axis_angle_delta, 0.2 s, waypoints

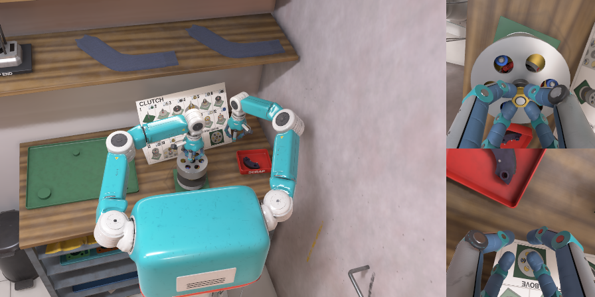R 576 -269 128, 0 1 -100, 34 94 1, 24, tips 0 -19 123, 19 0 123, 0 19 123, -19 0 123. L 436 -50 188, 0 0 -100, 43 90 0, 15, tips 0 14 124, 15 0 123, 0 -14 124, -15 0 123. Base. Camera -672 176 1555, 63 -20 -75, -21 -97 9

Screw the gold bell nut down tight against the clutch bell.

right position: 0.0 0.0 0.0; gripper: 2.5; thumb: 0.0 0.0 0.0; index: -0.1 0.0 0.0; middle: 0.0 0.0 0.0; ring: 0.0 0.0 0.0
left position: 0.0 0.0 0.0; gripper: 0.0; thumb: 0.0 -1.7 -0.9; index: -2.2 0.0 -1.3; middle: 0.0 2.3 -1.4; ring: 2.2 0.0 -1.3
base: 0.0 0.0 0.0
